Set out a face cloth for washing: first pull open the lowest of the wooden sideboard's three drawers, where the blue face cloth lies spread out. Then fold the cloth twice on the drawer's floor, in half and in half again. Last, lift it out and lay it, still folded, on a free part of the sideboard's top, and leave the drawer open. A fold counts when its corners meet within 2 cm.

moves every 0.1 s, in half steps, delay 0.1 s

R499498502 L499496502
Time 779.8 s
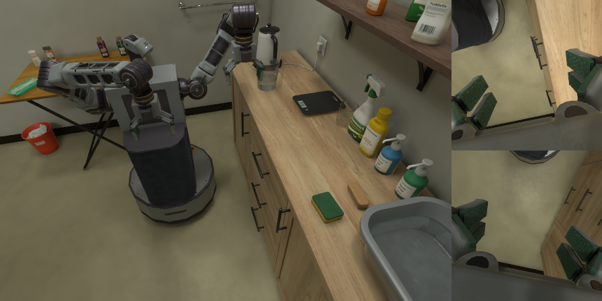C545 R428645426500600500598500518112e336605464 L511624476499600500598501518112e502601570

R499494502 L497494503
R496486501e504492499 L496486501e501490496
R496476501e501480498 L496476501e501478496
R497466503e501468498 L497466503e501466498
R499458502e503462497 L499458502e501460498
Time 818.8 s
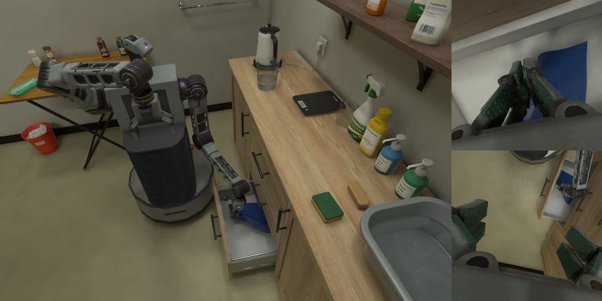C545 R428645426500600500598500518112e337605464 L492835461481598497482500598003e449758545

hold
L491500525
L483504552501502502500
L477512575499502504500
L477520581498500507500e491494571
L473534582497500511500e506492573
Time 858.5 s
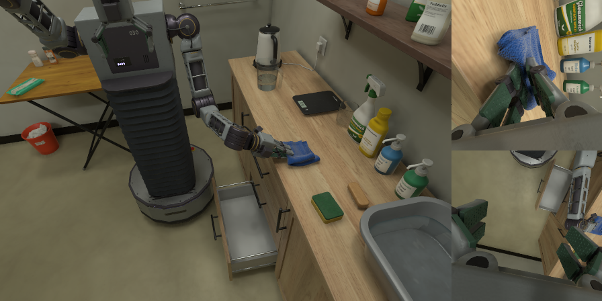C545 R428570426500600500598500518112e336530464 L548681431585550515550414509010e462675513

hold
hold
L497494503
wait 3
L496496501500500500519
hold
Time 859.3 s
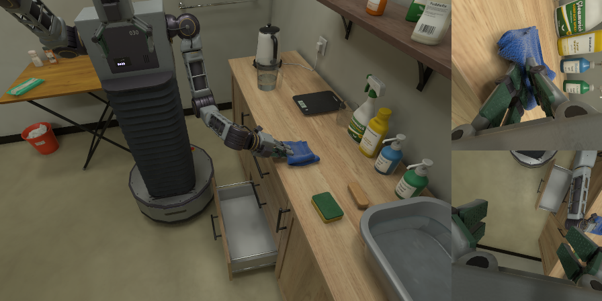C545 R428570426500600500598500518112e336530464 L548681431585550515550414509011e462675513

hold
hold
hold
L485490500
L465484495500500500510
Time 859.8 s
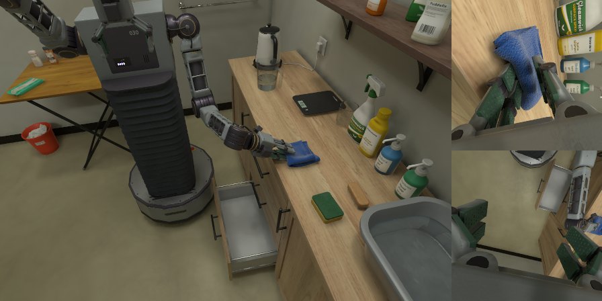C545 R428570426500600500598500518112e336530464 L548681431585550515550414509030e462675513

L457470493499500502500
L462454496498500507526
L475436499497500513500
L487424499497500518523
L496420501497500518500
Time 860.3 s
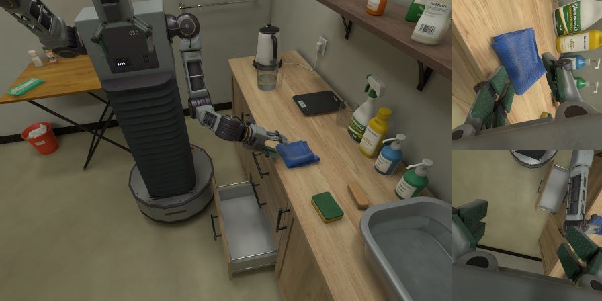C545 R428570426500600500598500518112e336530464 L539670430581557514556418510059e458674510

L496422501497500518514
L496434501497500513500
L496452501499500511500
L499472502
hold
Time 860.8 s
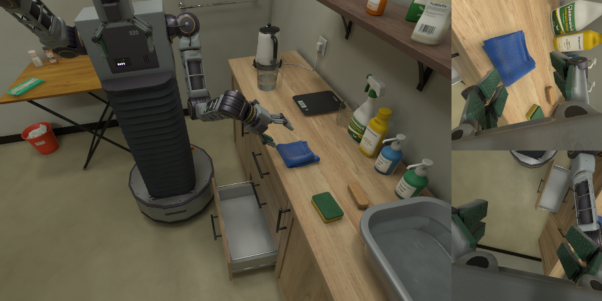C545 R428570426500600500598500518112e336530464 L539654429573567513566426511079e459668499

hold
hold
L502498506494492502497
L508498508488484503493
L514500513484478502500
L517502516480474503496e488486479
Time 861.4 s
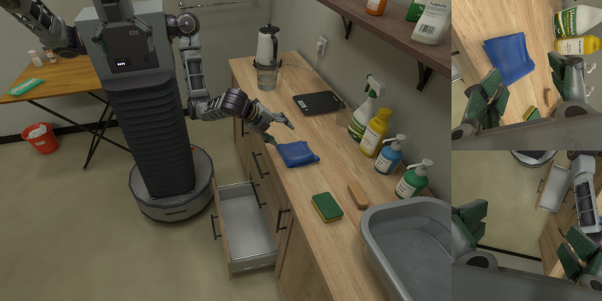C545 R428570426500600500598500518112e336530464 L540654430571569514566427518071e459667497

L519504517478472504500e487484475
L519502515478470504496
L519502515478470504500
L521502517479470506496
L521504517479470506500
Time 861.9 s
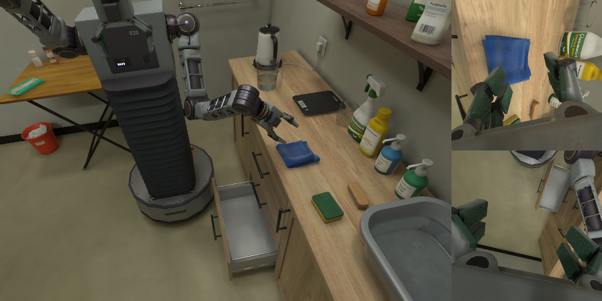C545 R428570426500600500598500518112e336530464 L546656434564574519560436548063e458663493

L519504517478470504496
L519504515478470504500
L519502515478470504496
L519504515478472504500
L519506517479472506496
